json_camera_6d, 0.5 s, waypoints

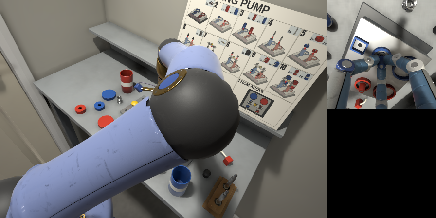R 0 26 677, -8 68 73, 63 -53 57, 11, tips 0 -13 146, 11 6 146, -13 7 146. Base. Camera 589, 8 -68 -73
{"arm": {"position": [0.000, 0.026, 0.677], "rotation": [-0.775, -0.503, 0.382, 0.626, -0.531, 0.571], "gripper": 0.011, "thumb": [0.000, -0.013, 0.146], "index": [0.011, 0.006, 0.146], "middle": [-0.013, 0.007, 0.146]}, "base": [0.000, 0.000, 0.000]}

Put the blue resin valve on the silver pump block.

{"arm": {"position": [-0.002, 0.030, 0.681], "rotation": [-0.774, -0.504, 0.383, 0.627, -0.528, 0.572], "gripper": 0.000, "thumb": [0.000, -0.006, 0.142], "index": [0.001, 0.001, 0.140], "middle": [-0.003, 0.002, 0.140]}, "base": [0.000, 0.000, 0.000]}
